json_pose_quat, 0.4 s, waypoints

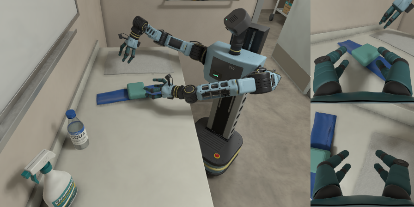R 485 -495 1029, 46 -20 -86, -39 -92 0, 59, tips 19 -38 131, 19 38 131, -19 38 131, -19 -38 131. L 567 -186 1006, 21 -96 -20, -98 -21 0, 69, tips 19 42 131, 19 -43 131, -19 -42 131, -19 43 131. Camera 1187 422 1657, -55 -51 -66, -69 73 1
{"right": {"position": [0.485, -0.495, 1.029], "rotation": [0.054, 0.946, -0.194, 0.256], "gripper": 0.059, "thumb": [0.019, -0.038, 0.131], "index": [0.019, 0.038, 0.131], "middle": [-0.019, 0.038, 0.131], "ring": [-0.019, -0.038, 0.131]}, "left": {"position": [0.567, -0.186, 1.006], "rotation": [0.397, 0.602, -0.487, 0.493], "gripper": 0.069, "thumb": [0.019, 0.042, 0.131], "index": [0.019, -0.043, 0.131], "middle": [-0.019, -0.042, 0.131], "ring": [-0.019, 0.043, 0.131]}}

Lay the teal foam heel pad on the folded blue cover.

{"left": {"position": [0.577, -0.125, 1.076], "rotation": [0.368, 0.629, -0.452, 0.514], "thumb": [0.019, 0.043, 0.131], "middle": [-0.019, -0.043, 0.131]}}
